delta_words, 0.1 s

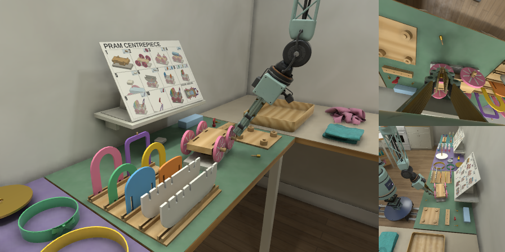R 200 347 932, -44 87 23, -46 0 -89, 11. Base. Camera 462, 0 34 94, 100 0 0

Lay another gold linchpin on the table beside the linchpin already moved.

R down 2 close 5 B500500500
